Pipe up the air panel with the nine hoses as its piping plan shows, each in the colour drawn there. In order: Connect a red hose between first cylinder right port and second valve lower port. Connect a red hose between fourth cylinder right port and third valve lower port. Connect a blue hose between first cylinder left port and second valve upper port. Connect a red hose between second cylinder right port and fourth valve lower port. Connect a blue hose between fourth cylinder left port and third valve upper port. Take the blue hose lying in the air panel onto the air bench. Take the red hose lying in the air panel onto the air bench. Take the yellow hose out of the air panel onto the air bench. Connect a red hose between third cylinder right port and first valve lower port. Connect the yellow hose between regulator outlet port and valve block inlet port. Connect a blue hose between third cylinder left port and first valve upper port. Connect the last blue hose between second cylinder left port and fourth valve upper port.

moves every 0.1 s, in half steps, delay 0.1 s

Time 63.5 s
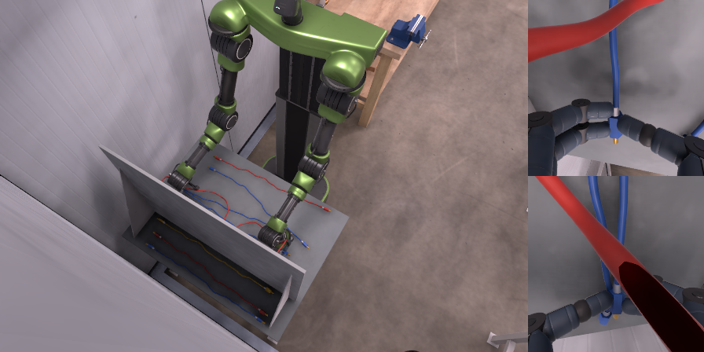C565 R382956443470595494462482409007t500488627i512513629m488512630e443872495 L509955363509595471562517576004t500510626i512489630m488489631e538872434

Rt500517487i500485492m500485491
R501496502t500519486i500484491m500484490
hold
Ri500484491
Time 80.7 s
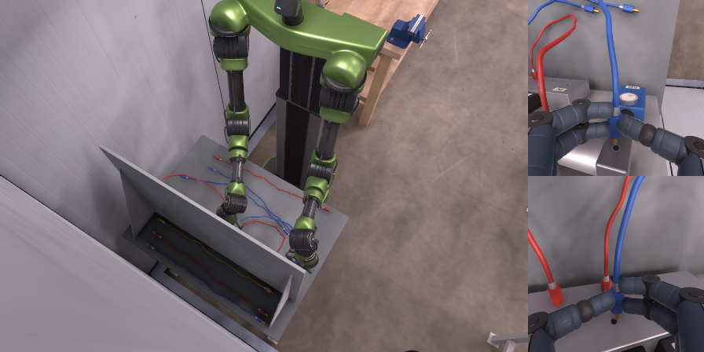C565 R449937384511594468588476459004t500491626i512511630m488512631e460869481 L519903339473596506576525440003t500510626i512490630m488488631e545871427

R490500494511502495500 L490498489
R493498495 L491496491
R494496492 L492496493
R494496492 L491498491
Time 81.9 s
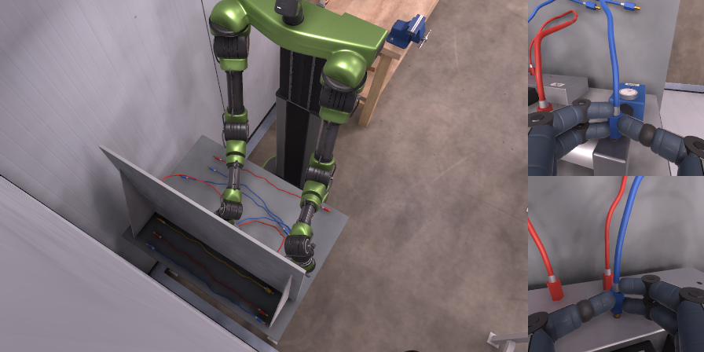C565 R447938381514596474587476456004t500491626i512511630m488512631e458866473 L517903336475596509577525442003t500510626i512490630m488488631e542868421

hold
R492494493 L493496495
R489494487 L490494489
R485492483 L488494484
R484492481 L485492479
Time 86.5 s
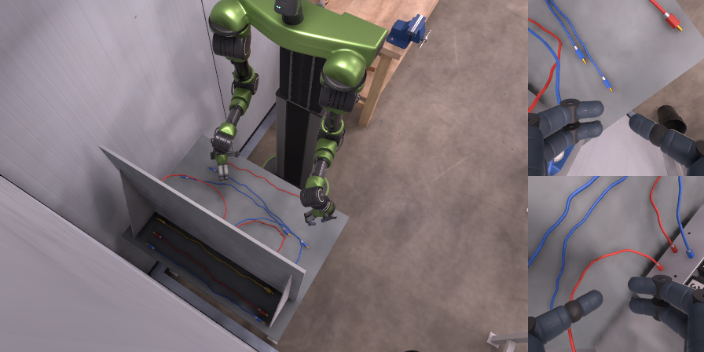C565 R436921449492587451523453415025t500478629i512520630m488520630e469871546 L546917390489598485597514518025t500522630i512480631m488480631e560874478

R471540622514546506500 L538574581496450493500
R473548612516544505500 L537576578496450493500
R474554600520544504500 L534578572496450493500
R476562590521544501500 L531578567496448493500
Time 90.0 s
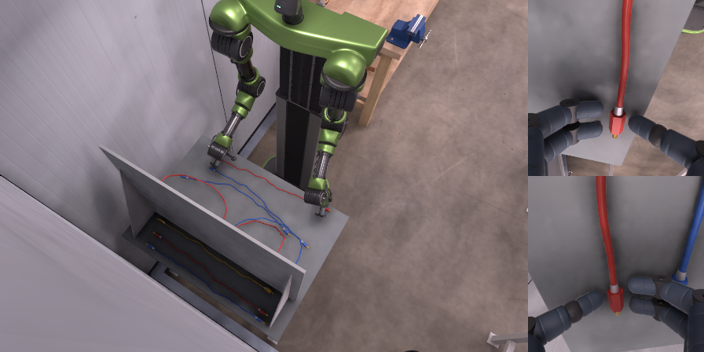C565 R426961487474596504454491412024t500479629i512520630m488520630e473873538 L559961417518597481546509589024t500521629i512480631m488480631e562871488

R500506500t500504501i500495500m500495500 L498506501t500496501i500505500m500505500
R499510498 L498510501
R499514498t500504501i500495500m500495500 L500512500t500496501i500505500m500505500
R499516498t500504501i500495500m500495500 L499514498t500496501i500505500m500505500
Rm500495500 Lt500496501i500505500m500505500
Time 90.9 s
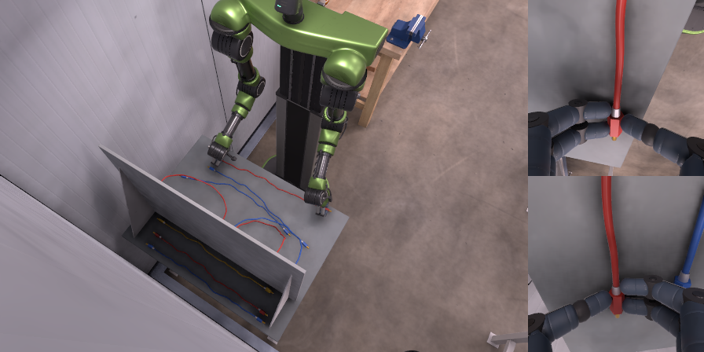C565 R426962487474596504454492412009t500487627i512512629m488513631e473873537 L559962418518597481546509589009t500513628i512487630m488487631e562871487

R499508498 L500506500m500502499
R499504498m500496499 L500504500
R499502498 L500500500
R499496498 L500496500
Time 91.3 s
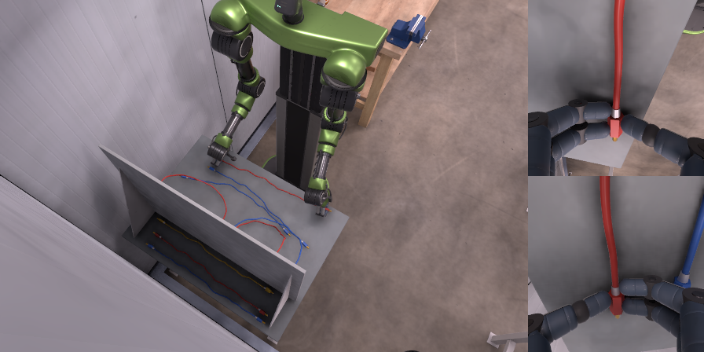C565 R426962487474596504454492412009t500487627i512512628m488513630e473873537 L559962417518597481546509589009t500513627i512487629m488487630e562871487

R499492498 L500490500
R500486500 L500484500t500498500
R500478500498500501500 L500478500t500497499i500502499m500502499
R501470502t500503500m500497499 L501470502m500503499
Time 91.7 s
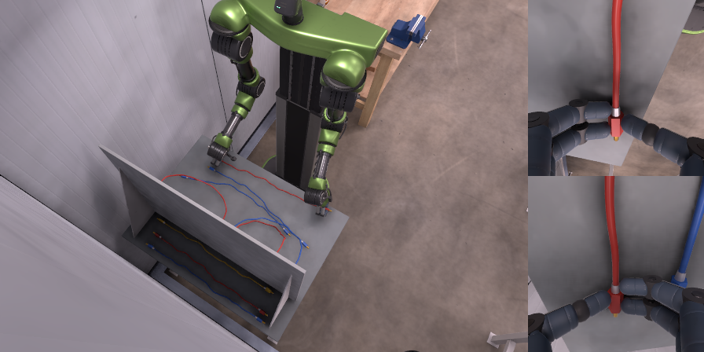C565 R426961487474596504454492412008t500487628i512512629m488511630e473873538 L559960417518597481546509589008t500513628i512487630m488488630e562871488

R501464502496500502500t500503499i500498499m500496498 L501466502t500496498i500503499
R501472502t500504498 L500472500m500504499
Rt500504498i500497499m500495497 Li500504498
Rt500505498i500497499 Lt500495498m500505497
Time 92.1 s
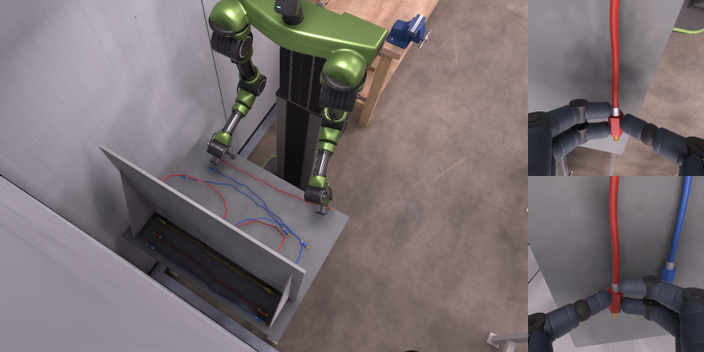C565 R426956487473596503454490412007t500488628i512512629m488511631e474872540 L559956417518597481546509589007t500512628i512487630m488488631e563870490

Rt500505498i500496499m500494497 Li500505498m500506497
Lt500494497
Rt500506497i500495498m500493496 Li500506498m500507497
Rm500492496 Lt500493496i500506497m500507496
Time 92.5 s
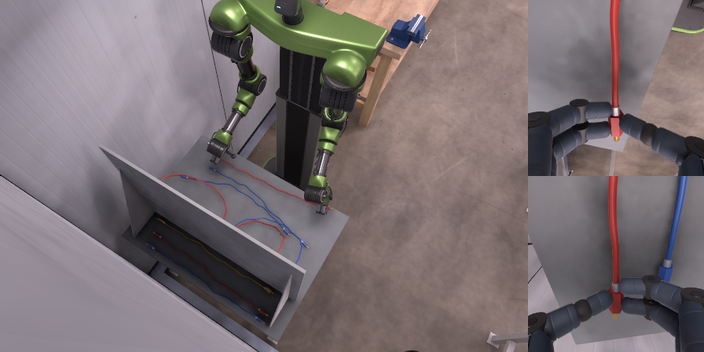C565 R426955487473596503454490412006t500488628i512511630m488511631e474872540 L559955417518597481546509589006t500512628i512488630m488488631e563870490

R500498500500498500500t500507496i500494497 L501498502500502500500i500507496
R505488497496494502500 L495490503498510501500t500492496m500508495
R510476493491486504500t500508496i500494497m500491495 L489480505496518504500
R517458485485478505500 L480468505493530508500
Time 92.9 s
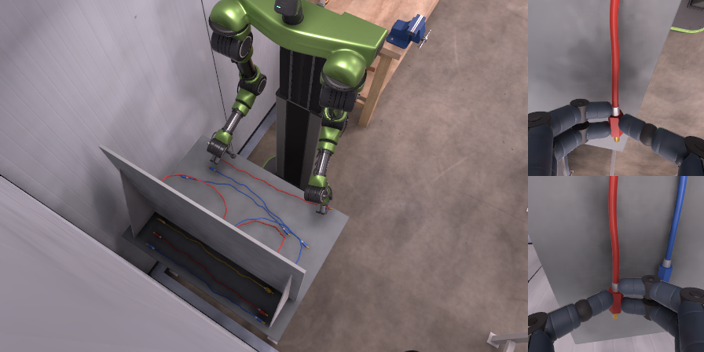C565 R427955486473596502456489411005t500489627i512511630m488511631e475872542 L559955417517597480548509587005t500511627i512488631m488489631e564869491

R521446479480470505500t500508495i500493496m500490494 L472458507491540509500t500491495i500509495m500510494
R522436467478466504500 L462452505492548511500
R520432459478464504500t500509495i500492496m500489494 L454448503492550511500
R517430449478462504500 L447448497493550513500t500490495i500510495m500511494
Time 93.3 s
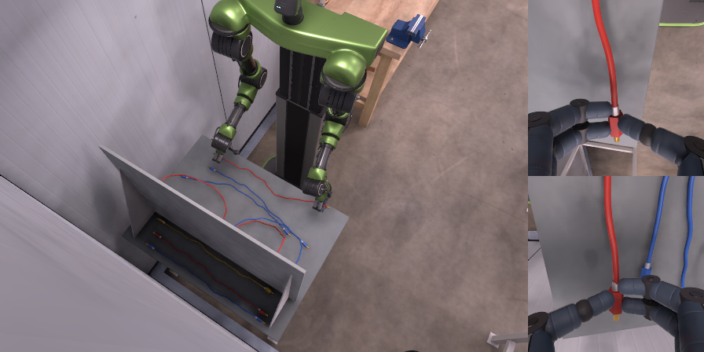C565 R429948483471595489468480407004t500490627i512511630m488511631e475869548 L555949418509596474562514577005t500510627i512488631m488489631e569867495

R513430440477462503500t500510494i500491495m500488493 L443446493493550513500
R509432433479462502500 L437446489496550513500t500490494i500511494m500512493
R506436428480462501500t500511493i500490494m500487492 L430444486496552513500t500489493i500512493
R504440422482460500500 L425444484497552513500
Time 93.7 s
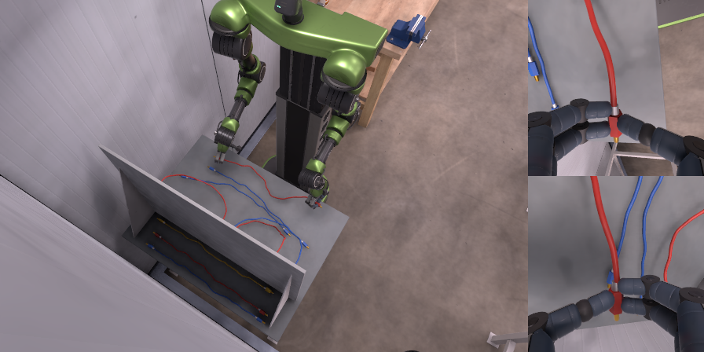C565 R431936474473592472488468406004t500490627i512510630m488511632e474868553 L546941417495595470580522556004t500510627i512488631m488488632e576865496

R501444417481460498500 L420444479496552511500t500488493m500514492
R498452411483460497500t500512492i500489494m500486491 L417444477496550511500
R497458408485458496500 L413446474498550510500t500487492i500513492m500514491
R496468406487458497500 L410446471499550512500
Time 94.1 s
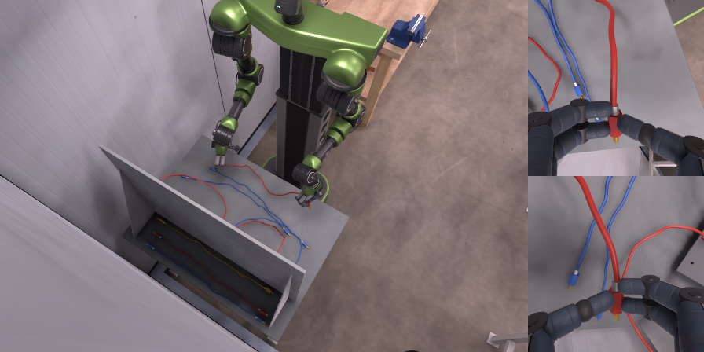C565 R432926459483588457511458410004t500490627i512510630m488511632e471870547 L531931414480594472592528528004t500510627i512488631m488488632e581866489

R493478405489458496500 L406446469500552509500
R491490406491458496500 L403448466500552509500
R489500405494456496500 L402448464499552507500
R488514408496456497500 L401450462501552506500
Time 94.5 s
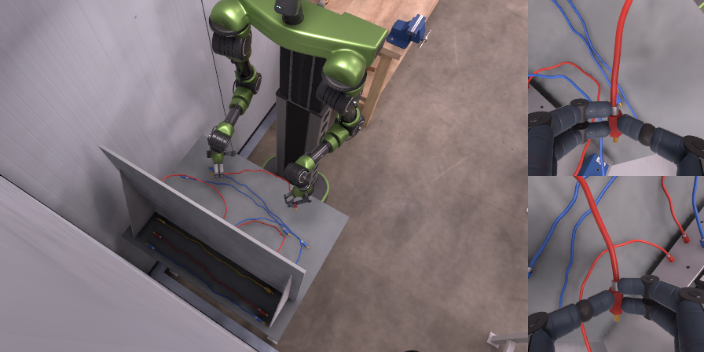C565 R431923445494586450528453416004t500490627i512510630m488511632e469873540 L518923409469593479594532505004t500509627i512488631m488488632e578869483

R487526411499456498500 L400450461501552506500
R485538416502458499500t500514490i500488492m500484490 L400452461501552506500
R484546419505458502500t500516489i500486491m500483489 L402454460500552504500
R484556423506458504500t500517488m500482488 L403456457500552504500
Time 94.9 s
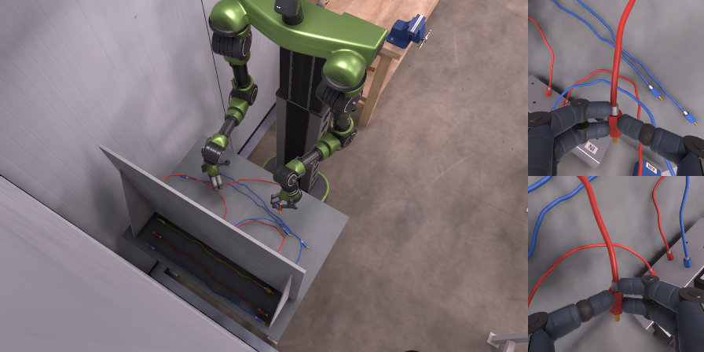C565 R430927431508586449547452426004t500490627i512510630m488511632e464876526 L502915403462592489591536478004t500509627i512488631m488488632e569874472

R482560428510458506500 L404458456499552503500
R482564433511458508500t500517487i500485490m500481488 L406462455497552504500
R480564436513460512500 L406464455496550502500
R479564439512462514500 L402466451495540498500
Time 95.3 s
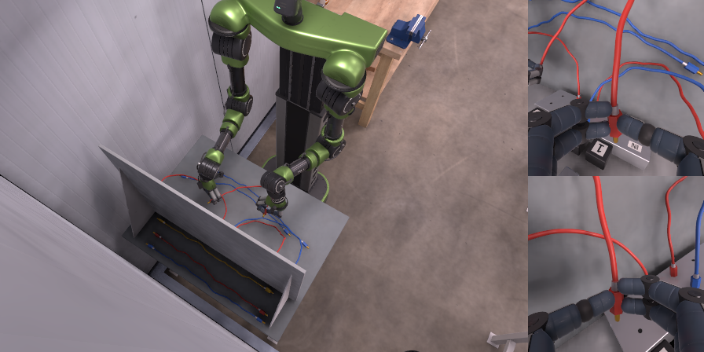C565 R427936419517588456564456437004t500490627i512510630m488511632e459876513 L486909396459591500580537453004t500509627i512488631m488488632e556876460

R478558442513462518500t500518486i500484490m500480487 L394466443493526495500
R478548446512466519500 L394472439491512491500
R477536453512470519500 L400478438490504489500
R481524462508478516500 L421490445489498487500
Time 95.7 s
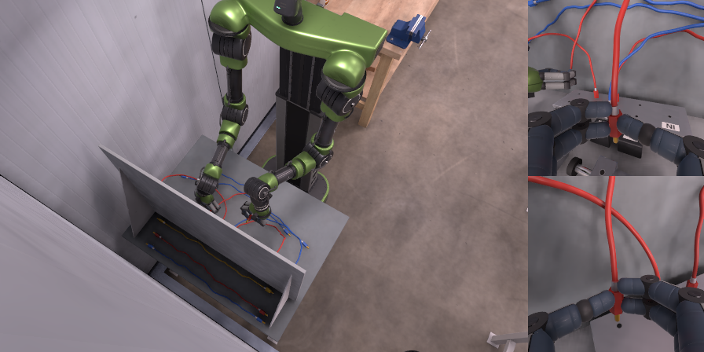C565 R423946409518593467579467449004t500490627i512510630m488511632e455874500 L470904387461592505571533438004t500509627i512488631m488488632e542875448

R486512471506484513500 L445496456489496487500t500485490i500515491m500516490
R492506484504490507500t500517487i500485490m500481487 L469500473t500486490
R496500493t500514490i500487492m500484490 Lt500487492i500514492m500515491
Rt500513492i500489493m500485491
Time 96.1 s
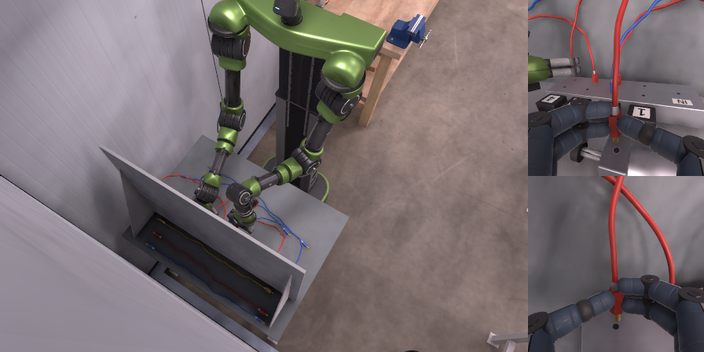C565 R420950404514595472586475457004t500490627i512510630m488511632e453873492 L459903379468595500574525438004t500509627i512488632m488488632e530872440

hold
hold
hold
hold
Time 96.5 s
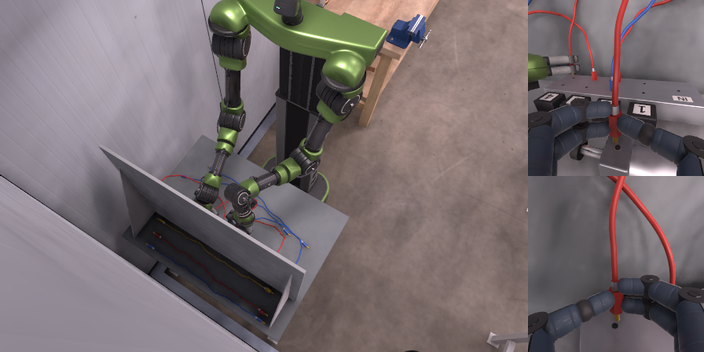C565 R420950403514595473587475457004t500490627i512510630m488511632e453873492 L458903379468595499574524438004t500509627i512488632m488488632e530871440

hold
L504498503
hold
hold
hold
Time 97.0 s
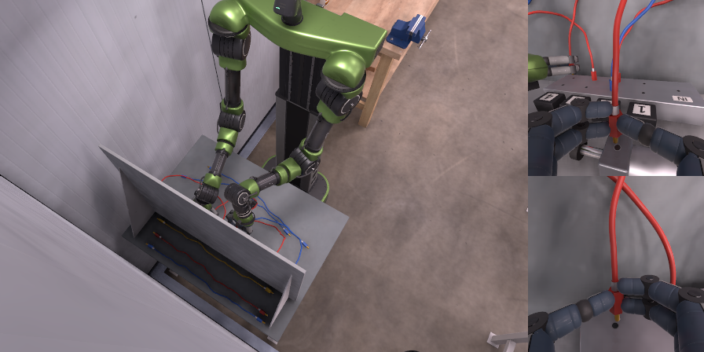C565 R420950403514595473587475457004t500490627i512510630m488511632e453873492 L459903379468595499574524438004t500509627i512488632m488488632e530871440

hold
R498500496504506498500 L497500495504500496500
R494500492505510497500 L494500487508500494500
R492500488505510497500 L492500484
R492500488 L492498484
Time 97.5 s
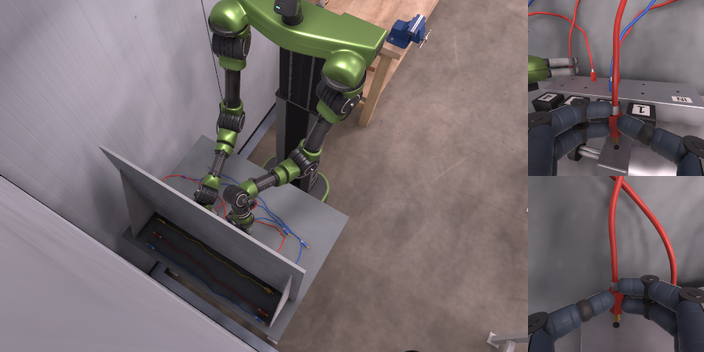C565 R419950403514596474585475454004t500490627i512510630m488511632e452872490 L458904378470595501575524438004t500509627i512488632m488488632e528871438

R493496490502504499500 L494498487
R494494492 L495496489
R494492492 L496496491
R493492490 L496496491
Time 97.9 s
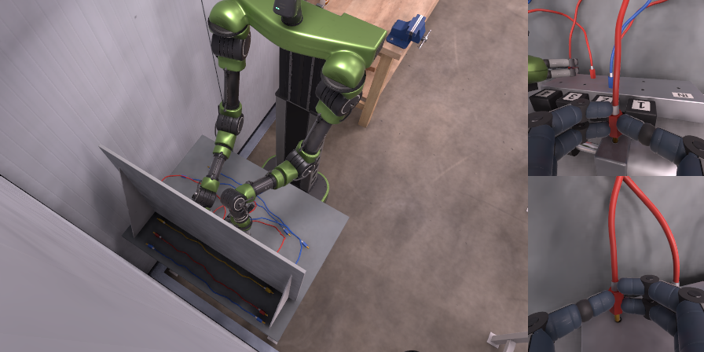C565 R418950401514596475584475452004t500490627i512510630m488511632e451871487 L457904375471596502575524439004t500509627i512489631m488488632e526869436

L496496491t500486491i500514491m500516490
R495494494t500515489i500487492m500483489 Lt500484489i500516490m500518489
Rt500517487i500485490m500481487 Lt500482486i500517488m500519487
Rt500519485i500483489m500480486 Li500518488m500520487
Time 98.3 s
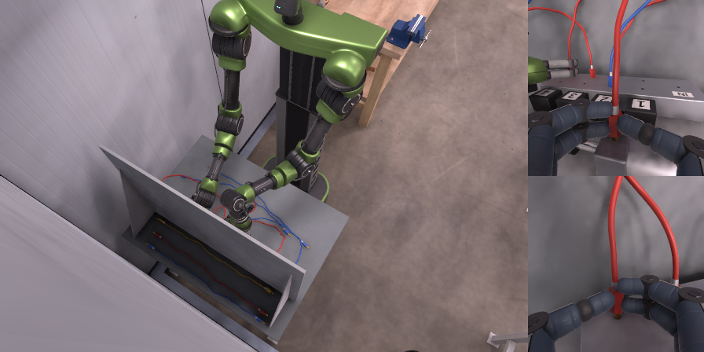C565 R418949400514596475584475452004t500490627i512510630m488511632e450870485 L457904375471596503575524439004t500509627i512489631m488488632e525869435

hold
Li500518488
hold
hold
hold
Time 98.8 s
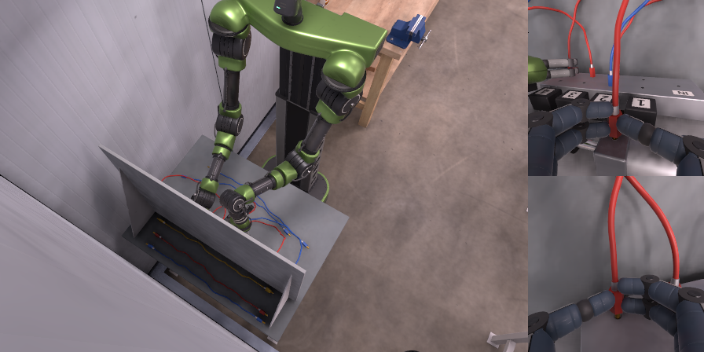C565 R418950400514596475584475452004t500490627i512510630m488511632e450870485 L456904374471596503575524439003t500509627i512489631m488488632e525869435

R494494492 L496496493
R491492487 L492494488
R487490482 L489494483
R484490477 L488492479
R483488475 L485490474
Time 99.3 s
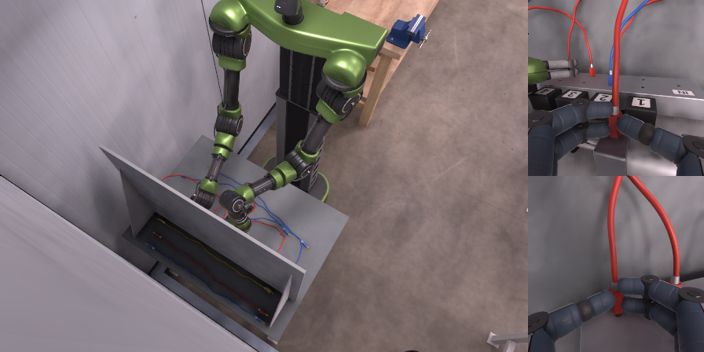C565 R417949399515596476584475452004t500490627i512510630m488511632e450870484 L456904374471596503575524439004t500509627i512489631m488488632e524868434

R481488471 L483490470
R480488470 L482490469
R480490470 L484492472
hold
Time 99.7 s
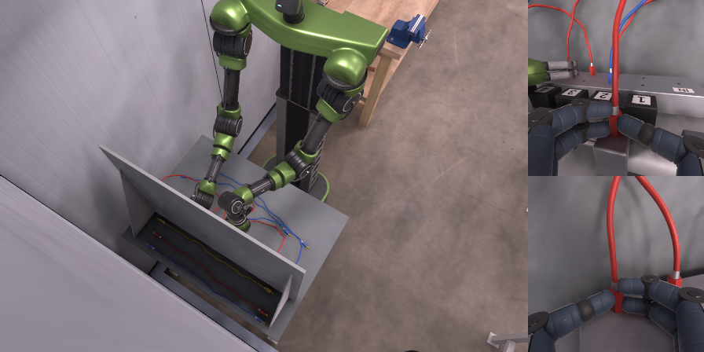C565 R416949398515596476584475452004t500490627i512510630m488512633e449869481 L455903373472596504575524439004t500509627i512489631m488488632e523867433

R488492479 L485492474
R492494488 L492494484
R499496498 L497496495
R504498503 L500498500
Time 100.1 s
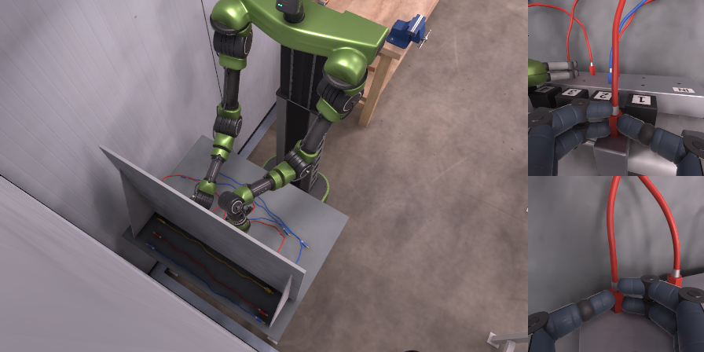C565 R416949398515596476584475452004t500490627i512510630m488512633e448868480 L455903373472596503575524439004t500509627i512489631m488488632e522867433

R504498504 L501498502
R504498504 L501498502
hold
Rt500518487i500484490m500480486
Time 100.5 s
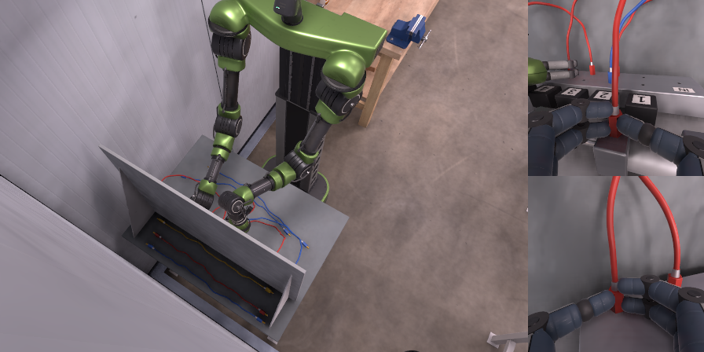C565 R416949398514596475584475452004t500490627i512510630m488512633e449869483 L455903373471596503575524439004t500509627i512489631m488488632e524868434

Rt500518486
Rt500519485i500483489m500479485
hold
Rm500479486
